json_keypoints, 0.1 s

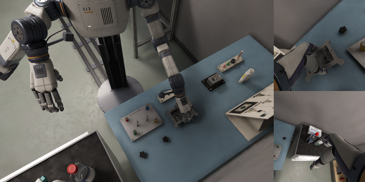R 544 -154 551, 0 0 -100, 100 0 0, 96, tips 15 -12 123, 21 106 124, 4 106 125, -13 107 122, -28 104 102. L 503 359 51, 0 0 -100, -94 -34 0, 88, tips 16 0 126, 21 -104 124, 4 -102 125, -12 -105 122, -27 -92 108. Base. Camera 907 81 1156, -47 4 -88, 15 99 -4
{"right": {"points": [544.5, -154.2, 670.6, 486.4, -154.2, 550.6, 602.4, -154.2, 550.5], "thumb": [15.0, -12.0, 123.1], "index": [21.1, 105.6, 124.2], "middle": [4.0, 106.2, 125.3], "ring": [-12.5, 106.7, 121.6], "little": [-28.1, 104.4, 102.2]}, "left": {"points": [502.7, 358.8, 170.6, 452.3, 340.6, 50.5, 553.4, 377.6, 50.7], "thumb": [15.6, -0.4, 125.8], "index": [20.8, -103.8, 124.0], "middle": [3.9, -102.3, 124.7], "ring": [-12.3, -104.7, 121.9], "little": [-27.4, -92.2, 108.1]}, "base": [0.0, 0.0, 0.000]}

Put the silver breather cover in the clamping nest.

{"right": {"points": [544.0, -154.4, 670.7, 486.0, -154.4, 550.7, 602.0, -154.4, 550.7]}, "left": {"points": [502.0, 357.6, 183.6, 457.6, 345.0, 63.5, 546.7, 370.8, 63.6], "thumb": [17.3, -42.6, 122.9], "index": [20.8, -74.6, 127.1], "middle": [4.1, -91.0, 124.8], "ring": [-12.2, -102.1, 123.0], "little": [-28.2, -95.2, 106.4]}, "base": [0.0, -0.1, 0.000]}
